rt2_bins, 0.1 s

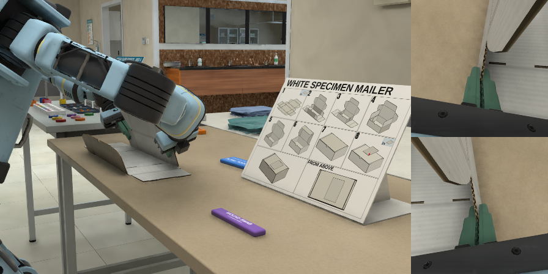R 468 -166 46, 23 76 -61, 96 -5 29, 2. L 487 158 49, 15 -77 -62, -95 6 -30, 2. Base. Camera -199 -1355 331, 54 82 -17, 83 -55 0

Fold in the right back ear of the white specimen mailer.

0 130 128 128 129 139 128 254 131 128 128 129 139 127 255 128 128 128
